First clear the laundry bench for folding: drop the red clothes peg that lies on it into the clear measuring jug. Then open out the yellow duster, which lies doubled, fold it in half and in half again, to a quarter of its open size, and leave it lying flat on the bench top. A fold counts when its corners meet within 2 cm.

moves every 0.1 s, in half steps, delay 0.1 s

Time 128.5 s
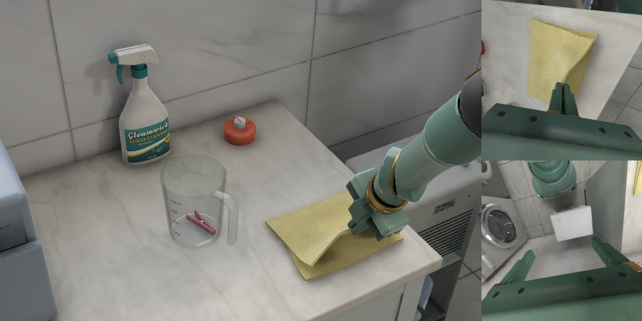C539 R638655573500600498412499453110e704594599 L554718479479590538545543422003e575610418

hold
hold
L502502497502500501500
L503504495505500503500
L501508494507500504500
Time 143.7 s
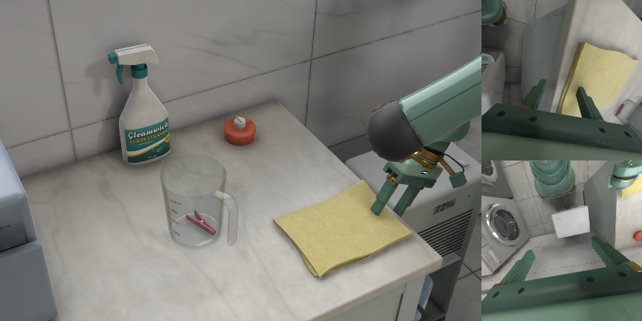C539 R638637573500600498412499453110e706577595 L578737505458588478423453456047e560656465

L510500504499500497492
L510498504
L511500505501500498492
L509498505
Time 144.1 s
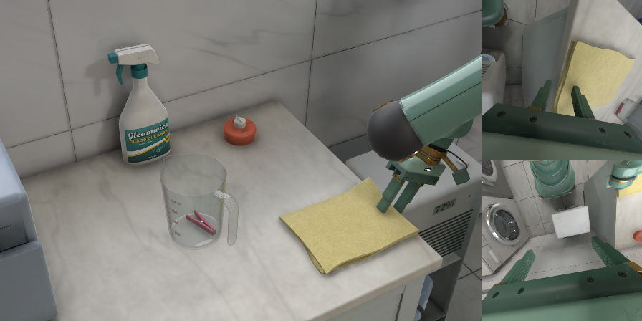C539 R638638573500600498412499453110e706577595 L580736506458588478423453456033e561657466

L510500504501500498494
L508500502
L508500502499498497493
L508498502
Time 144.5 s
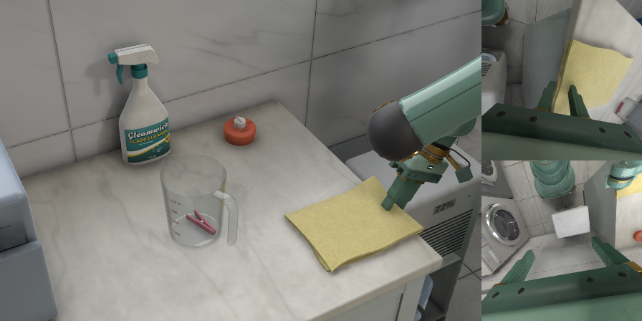C539 R638637573500600498412499453110e706577595 L581735507458588478423453456022e561657467

L508500502502500497494
L506500501
L504500500501500498493
L504498500
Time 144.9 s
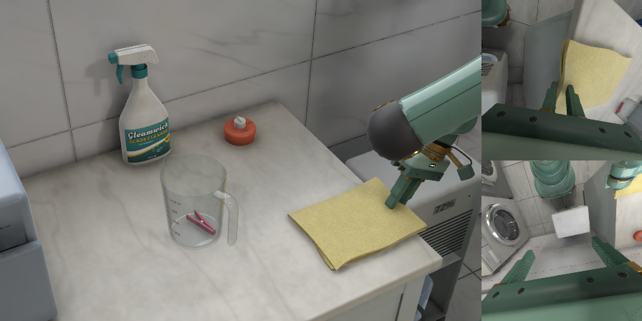C539 R638637573500600498412499453110e706577595 L582734507459588478423453456013e561657467

L504498500501500498495
L503496502
L503496502
L503494502
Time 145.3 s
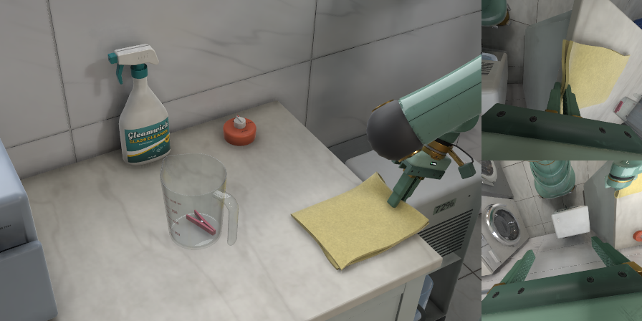C539 R638638573500600498412499453110e706577595 L582733507459589478423454456007e561657467

L500492500
L500494500
hold
hold
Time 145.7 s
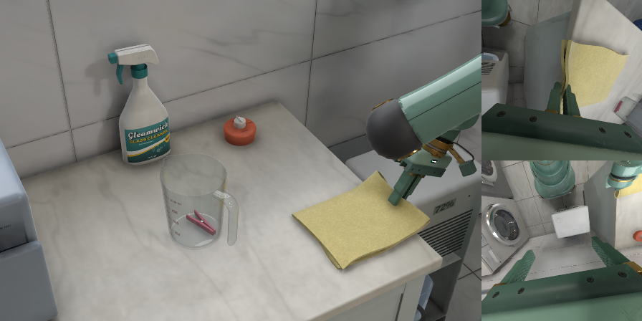C539 R638637573500600498412499453110e706577595 L582733507459589479423454456007e560657466

L500496500501500498500
L498492499
L497488498502500497500
L498484496501500494500
L498482496502500492500
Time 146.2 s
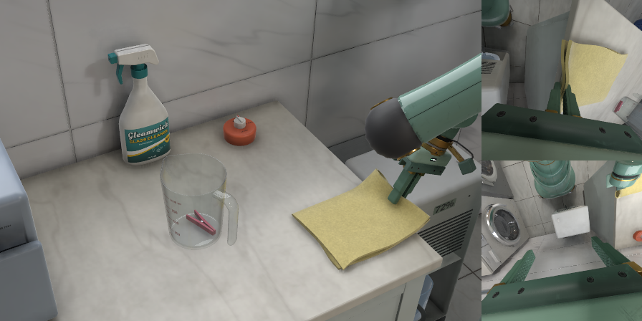C539 R638638573500600498412499453110e706577595 L582731507461590480422456455007e559654465

L495484497504500493500
L495484497503500495500
L497484498503500495500
L497488498503500495500
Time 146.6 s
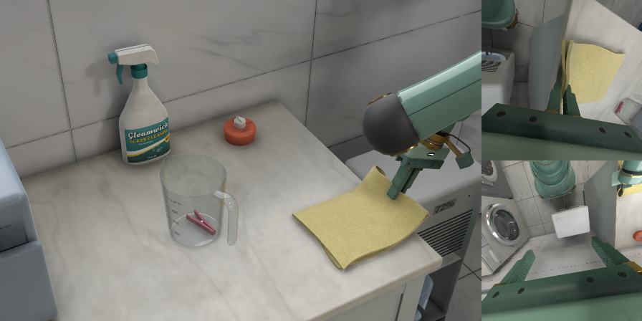C539 R638638573500600498412499453110e706577595 L581727506465592482420461454007e557651462

L497492498
hold
hold
hold
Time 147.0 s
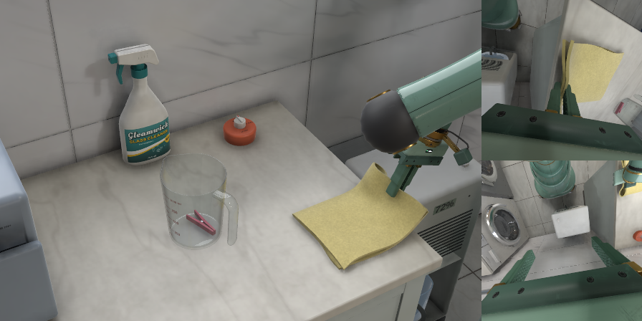C539 R638638573500600498412499453110e706577595 L580725506467593483419463454007e556649460

L498490496501500494500
L494478494505500489500
L488470493509500485500
L483466490512500481500
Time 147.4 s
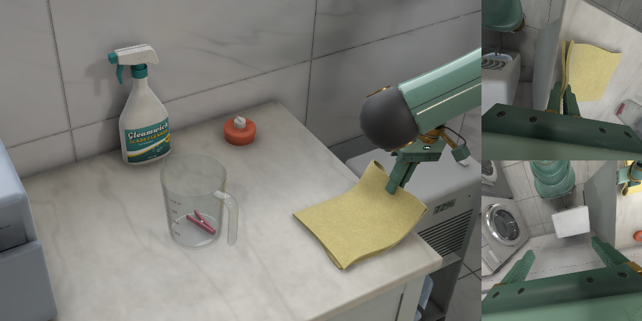C539 R638638573500600498412499453110e706577595 L579721505474596486417471453007e555643456

L480466487511500479500
L478470486512500477500
L476476485511500479500
L474480484511500479500
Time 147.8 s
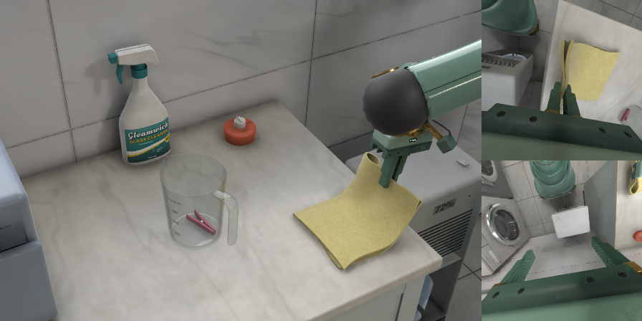C539 R638638573500600498412499453110e706577595 L574714502490599495413489451007e553628445

L470484484511500479500
L467486482510500480500
L463490480512498481500
L463492480510498483500
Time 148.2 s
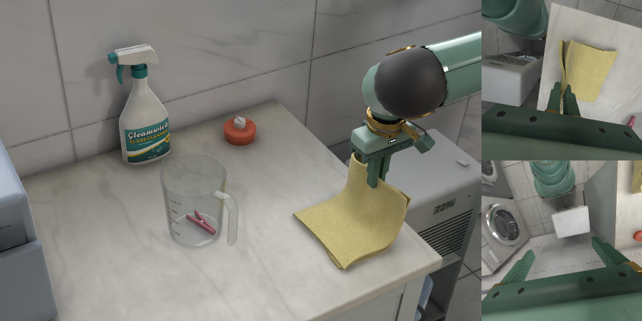C539 R638638573500600498412499453110e706577595 L566711498505600503413506450007e555616438

L465498481509500482500
L467502482509502482500
L465506481509500485500
L467508482509500485500
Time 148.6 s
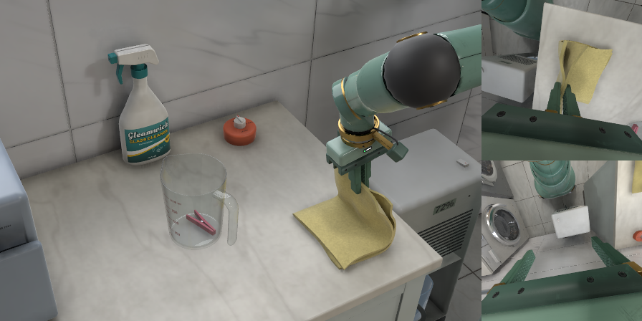C539 R638638573500600498412499453110e706577595 L559711494517598509415519451007e556612436

L468512480509500485500
L469516481509500485500
L475516487507500488500
L482512491505500491500
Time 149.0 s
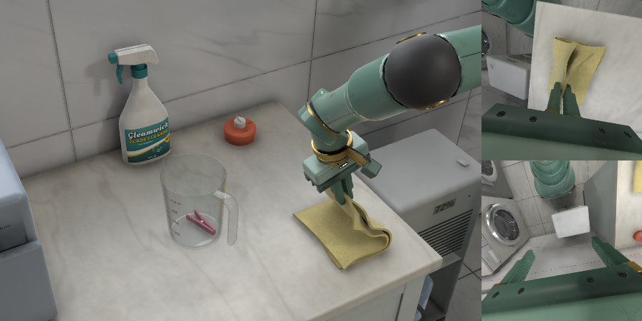C539 R638638573500600498412499453110e706577595 L551714490528594516418533453007e556613436

L491506495
L498500496501500498500
hold
hold
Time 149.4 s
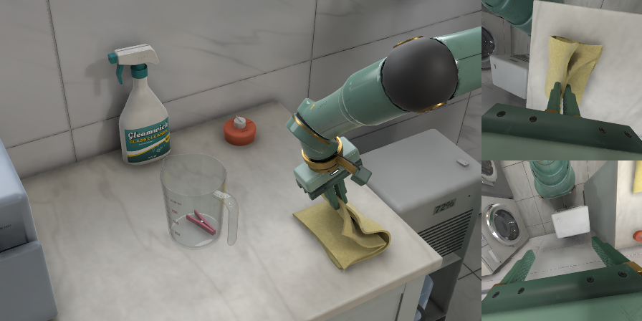C539 R638638573500600498412499453110e706577595 L550715489530594518419535453007e556613437

hold
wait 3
L497502498502500497500
L491504495504500493500
L488508493506502490500
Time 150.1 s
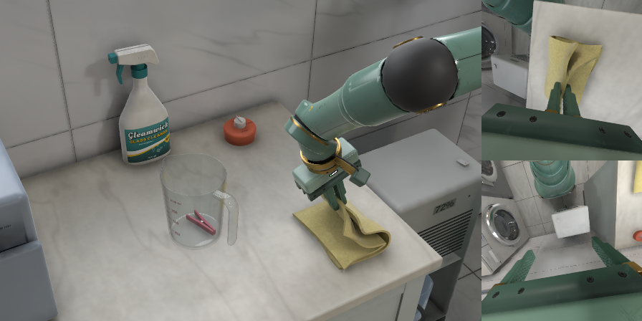C539 R638638573500600498412499453110e706577595 L549715489533593519420538454007e556614437

L485510491506502487500
L485514491507500485500
L486516492507500485500
L489518491507500488500
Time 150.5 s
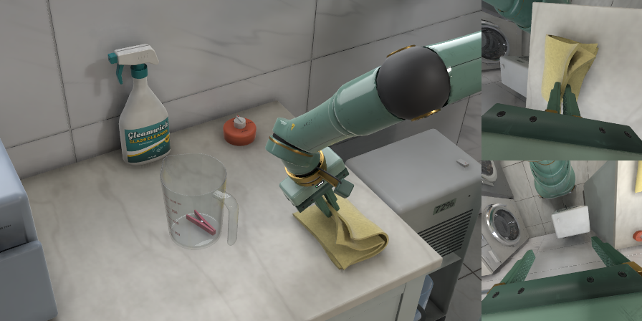C539 R638638573500600498412499453110e706577595 L545718487542588523424548457007e555619439

L488518493506500490500
L490520494506500490500
L491520495506498490500
L493518496505498491500
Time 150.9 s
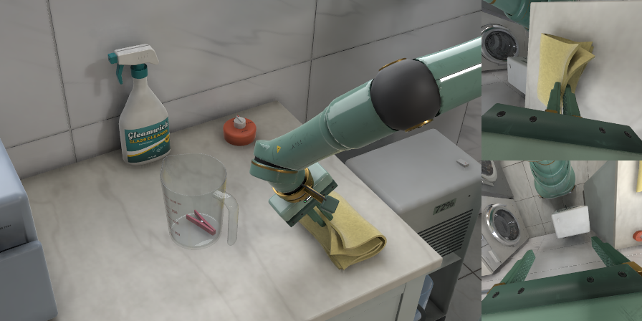C539 R638638573500600498412499453110e706577595 L543722485549582528428557459007e554626443

L495514497504500493500
L498508499
hold
hold
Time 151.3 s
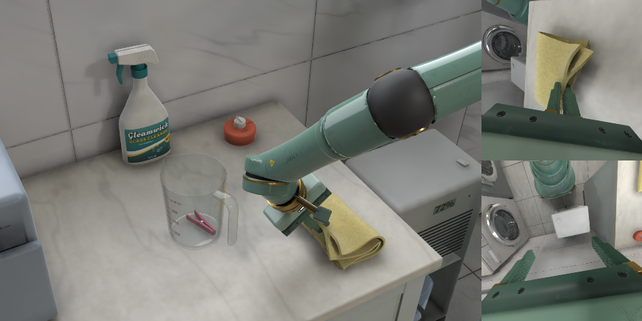C539 R638638573500600498412499453110e706577595 L542724485552580529430560460007e554629444

hold
L503502499
L504504500499498502500
L506506499498496503500
L507506497498496503500
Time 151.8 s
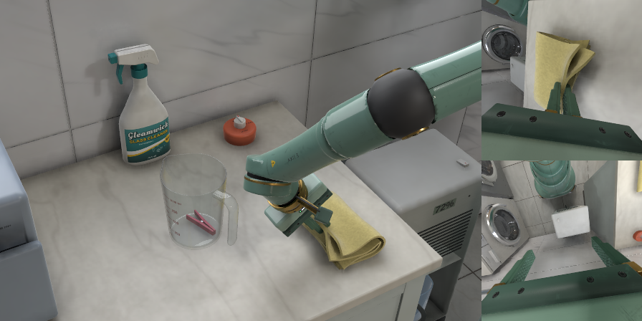C539 R638638573500600498412499453110e706577595 L542725485551581529430559459007e554629444

L507506500499496502500
L506504499499498502500
L503502499
hold
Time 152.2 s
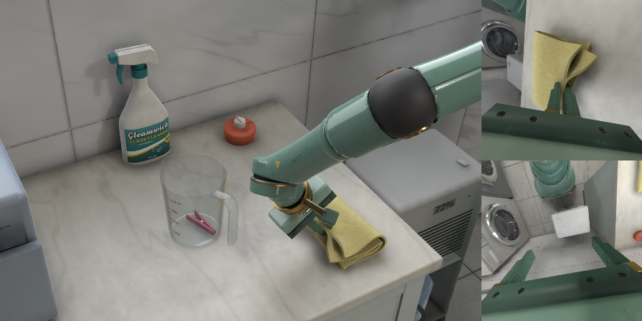C539 R638638573500600498412499453110e706577595 L544726485549582530430557457007e554628443

hold
L498494499499500502500
L494486499498500503500
L488478497497502505500
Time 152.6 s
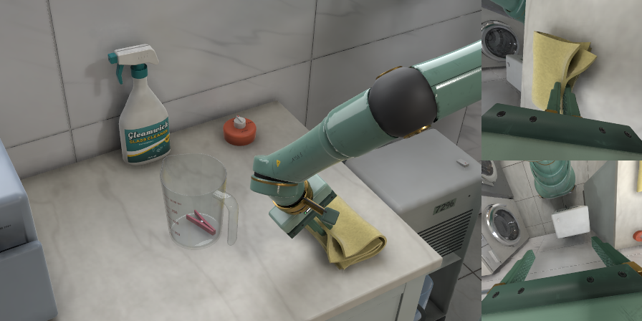C539 R638638573500600498412499453110e706577595 L543726485548583529429556457007e554628443

L484474495497504505500
L483472494496504507500
L481472493496504507500
L480474490495502509500
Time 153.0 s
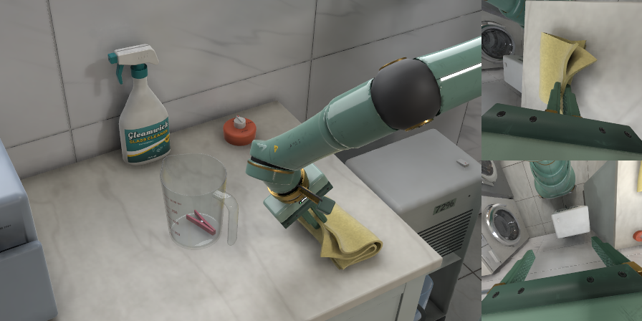C539 R638638573500600498412499453110e706577595 L540720484545586525426552457007e554624441

L480476487494500510500
L478478486494500513500
L477480488494500513500
L480482490494500510500
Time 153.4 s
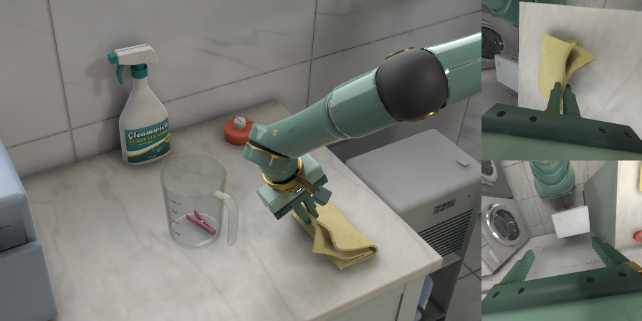C539 R638638573500600498412499453110e706577595 L535715481536591521421542455007e555618439

L486488492496500507500
L493494493498500503500
hold
L500500500
